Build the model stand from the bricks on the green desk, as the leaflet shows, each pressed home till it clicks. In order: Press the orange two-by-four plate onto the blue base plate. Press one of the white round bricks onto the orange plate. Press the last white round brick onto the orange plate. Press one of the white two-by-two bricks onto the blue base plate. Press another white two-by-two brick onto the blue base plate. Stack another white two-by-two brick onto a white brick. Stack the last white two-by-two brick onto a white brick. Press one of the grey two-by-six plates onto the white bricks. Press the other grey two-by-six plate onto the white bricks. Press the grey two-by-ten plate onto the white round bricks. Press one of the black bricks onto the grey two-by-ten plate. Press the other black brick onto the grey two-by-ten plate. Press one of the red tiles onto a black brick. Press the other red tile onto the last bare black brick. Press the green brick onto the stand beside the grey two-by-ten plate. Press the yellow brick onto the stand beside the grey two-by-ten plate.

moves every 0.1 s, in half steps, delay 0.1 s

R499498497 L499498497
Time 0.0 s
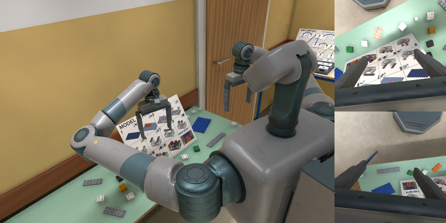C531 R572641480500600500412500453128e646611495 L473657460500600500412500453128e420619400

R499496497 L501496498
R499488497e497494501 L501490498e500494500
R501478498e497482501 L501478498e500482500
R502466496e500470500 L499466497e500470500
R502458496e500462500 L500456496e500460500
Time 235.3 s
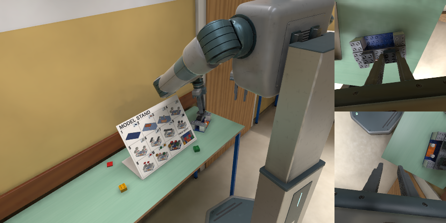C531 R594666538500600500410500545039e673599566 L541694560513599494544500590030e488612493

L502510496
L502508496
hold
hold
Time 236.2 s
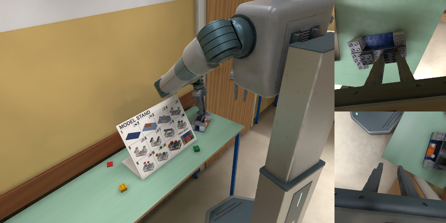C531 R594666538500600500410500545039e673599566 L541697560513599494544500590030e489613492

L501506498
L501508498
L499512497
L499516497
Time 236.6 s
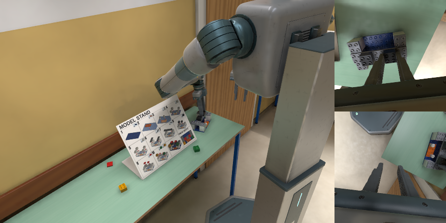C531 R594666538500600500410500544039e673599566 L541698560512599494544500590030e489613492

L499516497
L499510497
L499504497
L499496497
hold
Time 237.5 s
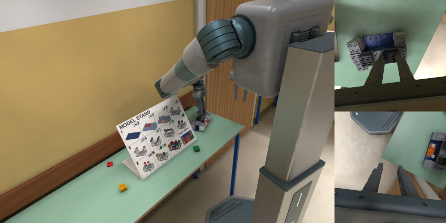C531 R594666538500600500410500545039e673599566 L541698560513599494544500590030e489613492

hold
L501496498500500500515
L499496497500500500509
hold
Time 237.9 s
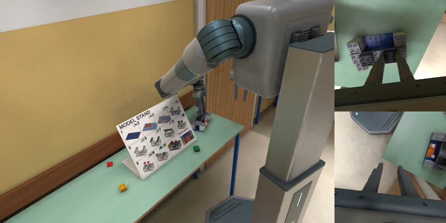C531 R594666538500600500410500545039e673599566 L542698560513599494544500590039e489613492

hold
L499494497
L501470498
L500438496
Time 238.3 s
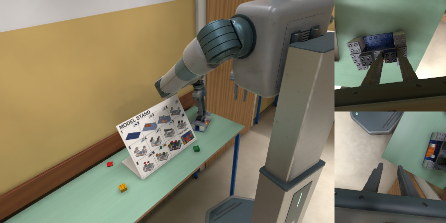C531 R594666538500600500410500545039e673599566 L541698560513599494544500590039e489613492

L490406489500498500500
L475386477
L459382461499496502500
L445386448499494502506
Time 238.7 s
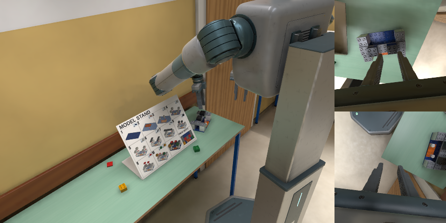C531 R594666538500600500410500545039e673599566 L539682558512599495543500590039e483609492

L433400436501490503500
L423410429501488503500
L418422420500486504500
L413430416500484504500
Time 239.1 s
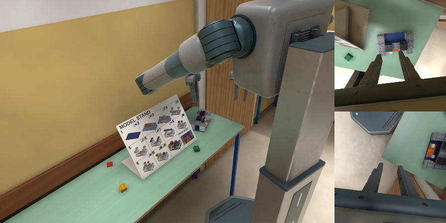C531 R594666538500600500410500545039e673599566 L528665548511599497537499593045e468603485

L411440412499484506500
L406446412499482506500
L402450413499482506500
L400452412499480506500e425458406
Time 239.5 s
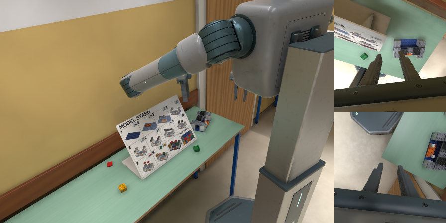C531 R594666538500600500410500545039e674599566 L512654533507600499528499596045e454598472

L398458411499480506500
L398464411499480506500
L399468414499482506500
L397470417499482506500
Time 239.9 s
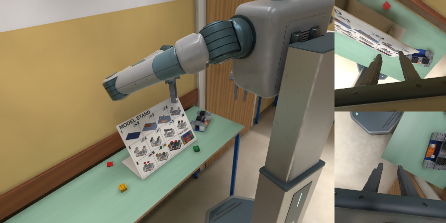C531 R594666538500600500410500545039e674599567 L494647518504600500516499599045e441591454

L396472421499482506500
L392476424499482506500
L389480425499482506500
L387484426499480506500
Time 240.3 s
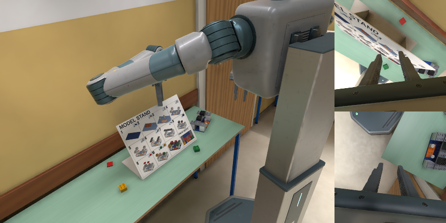C531 R594666538500600500410500545039e674599567 L476643505500600501505499600045e434583434

L383484428499480506500
L382484430498480508500e488446402
L382486430498482508500e493444406
L382490430498482508500
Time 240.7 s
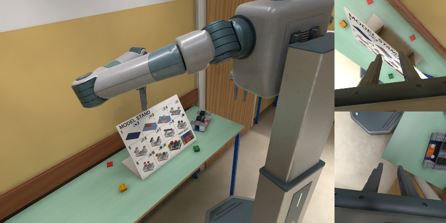C531 R594666538500600500410500545039e674599567 L455640493497600500494500600045e430575414

L382492432499482506500
L379494437499482506500
L378498439499484506500
L379506442499486506500
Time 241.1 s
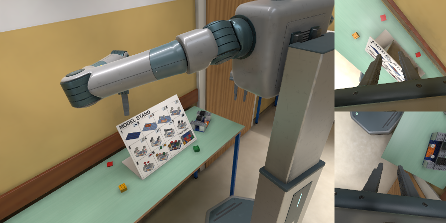C531 R593666538500600500410500545039e673599567 L434639482493600499483500599045e430566399

L379512442499488506500
L383518444499492506500
L386530445498494504500
L395546451498496504500
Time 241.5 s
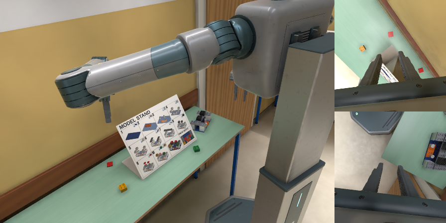C531 R593666538500600500410500545039e673599567 L415642473491600498477500597045e432562391

L426578464
L462610478
L487632490
L495638496501500503500e501550531
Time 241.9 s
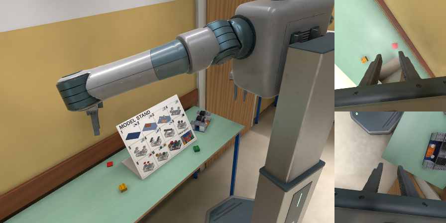C531 R593666538500600500410500545039e673599567 L400657466491600497475501597045e432564390

L498636499
L499634502
L500634504
L500632504
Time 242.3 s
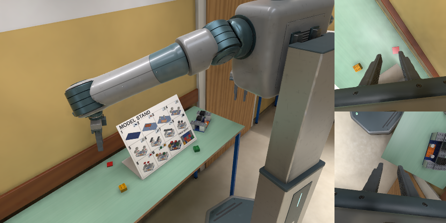C531 R593666538500600500410500545039e673599567 L399681466490599497475500597045e432573396

L504616515
L511594525
L513568530
L512546526
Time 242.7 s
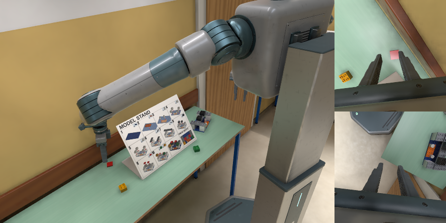C531 R593666538500600500410500545039e673599567 L399701469490599497475500597045e435585404

L509524515
hold
hold
hold
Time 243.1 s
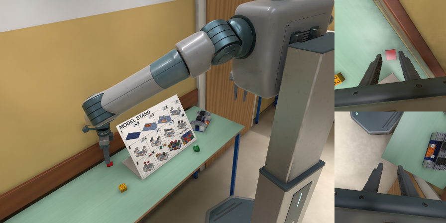C531 R593666538500600500410500545039e673599567 L400705471490599497475500597045e436590408

hold
hold
L504496500
hold
L504496500
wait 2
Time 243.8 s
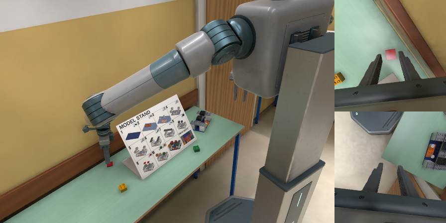C531 R593666538500600500410500545039e673599567 L401705471490599497475500597045e436590408

L505512503
L507526503
L507540503
L504542502
L503532499
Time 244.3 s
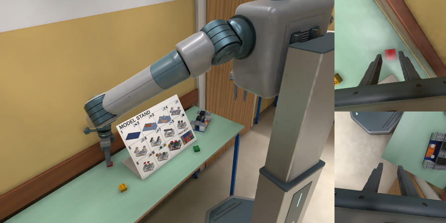C531 R593666538500600500410500545039e673599567 L401709472490599497475500597045e437593410

L503518499
L503506499
hold
hold
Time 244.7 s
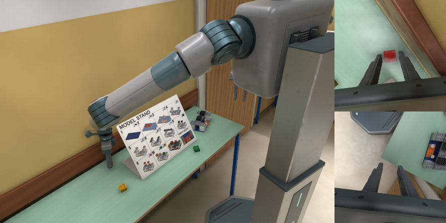C531 R593666538500600500410500545039e673599567 L401714472490599497475500597045e438596412

L503498499500500500460
L503496499500500500460
L503496499500500500460
hold
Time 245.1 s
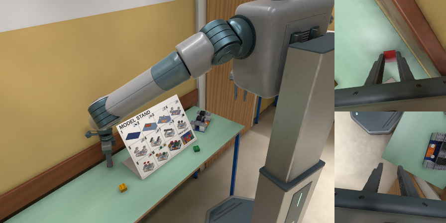C531 R593666538500600500410500545039e673599567 L401714472490599497475500597030e438596412

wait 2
L503458499
L505418498
L505380494
L510366489
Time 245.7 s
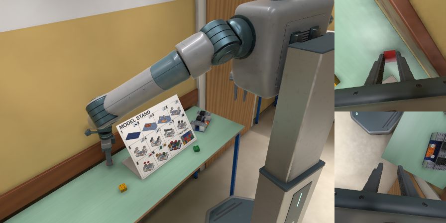C531 R593666538500600500410500545039e673599567 L401709472489599497475500597030e437592409

L507360485
L506358487e482418452
L504358491
L503360493
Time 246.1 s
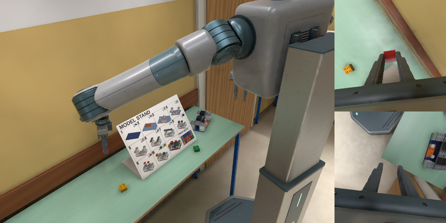C531 R593666538500600500410500545039e673599567 L402685470489599498475499597030e433579400

L506360496499504497500
L510362498498512499500
L526366501498524499500
L542370504500536500500
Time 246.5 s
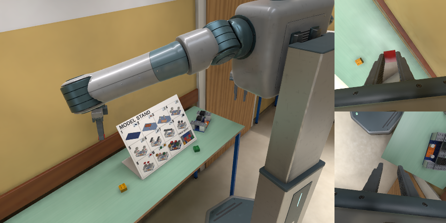C531 R593666538500600500410500545039e673599567 L403661469489599498477500597030e432567393

L571384509501544498500
L593400512501546498500
L613426517499548497500
L621444519498548499500
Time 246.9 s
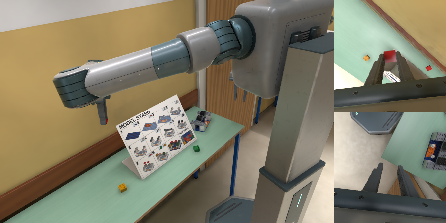C531 R593666538500600500410500545039e673599567 L412641471489599500500500600030e432559387

L629466522498548499500
L632480524500548500500
L638490526501548498500
L641494528499550497500e488526550
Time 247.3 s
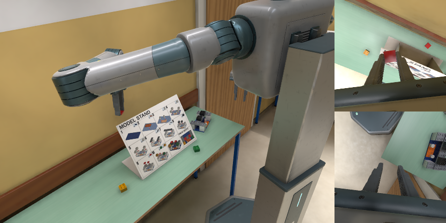C531 R593666538500600500410500545039e673599567 L431634474489599503525500597030e432559388

L642500535499550497500
L642506546499550497500
L639518553499548497500
L635528556500548500500
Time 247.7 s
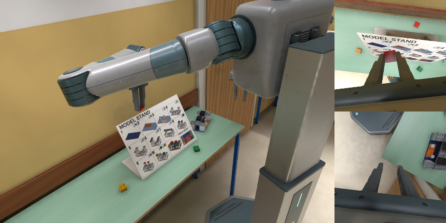C531 R593666538500600500410500545039e673599567 L454633479490599506553500585030e430564398

L629534555500548500500
L622538556501548498500e515570626
L613540561501548498500
L607540569501548498500
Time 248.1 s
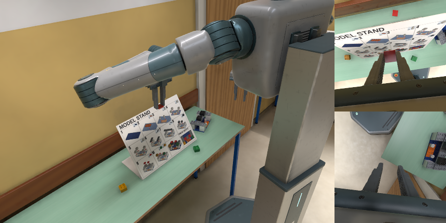C531 R593666538500600500410500544039e673599567 L480639490493599508577501564030e431578419

L603544578501548498500
L599546586502548501500
L595548590502548501500
L594548592502550501500e556542618
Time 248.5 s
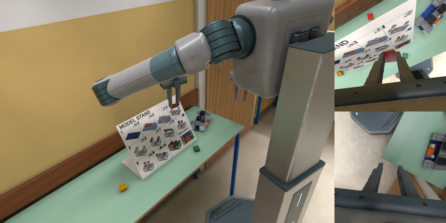C531 R594666538500600500410500544039e673599567 L498647503496600509592500539030e437589441

L590554590503550499500e556534607
L587560589503548499500
L581570588501548498500
L573572591503548499500
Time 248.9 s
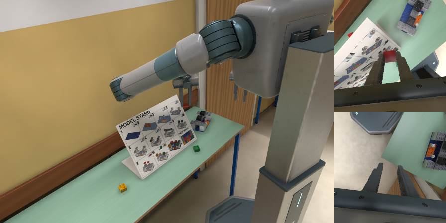C531 R594666538500600500410500544039e673599567 L514657519499599510600500510030e447596461

L570576592503548499500
L569580589503546499500
L566588581503546499500
L556596570503544499500
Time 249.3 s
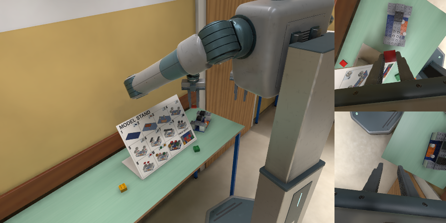C531 R594666538500600500410500545039e673599567 L525668533502600510599500485030e459602475

L538598551503538499500
L521592530503528499500
L507568510503516499500
L500540500
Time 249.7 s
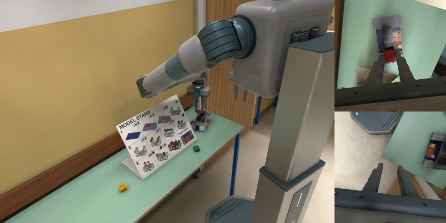C531 R594666538500600500410500545039e673599567 L535687545504600509591500458030e469607482

L495518496
L495510496
hold
hold
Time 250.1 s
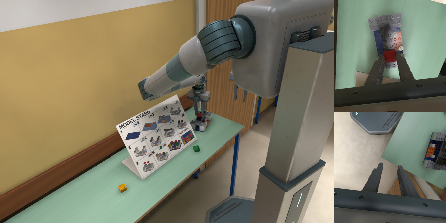C531 R594666538500600500410500544039e673599567 L535692545505599510590500456030e471609481

hold
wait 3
L497498497
hold
hold
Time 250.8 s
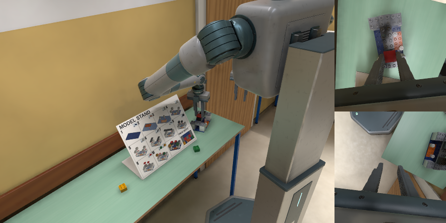C531 R594666538500600500410500545039e673599567 L534693545505599510590500456030e471609481

hold
L499500497
L499502497
L499504497
L501504498
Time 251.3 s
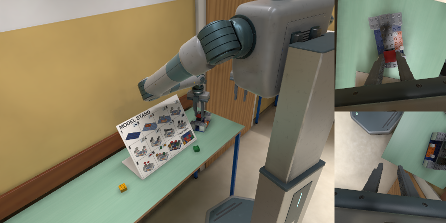C531 R594666538500600500410500545039e673599567 L534693545505599510590500456030e470609481

L501504498
L501506498
L500508496
L500512496
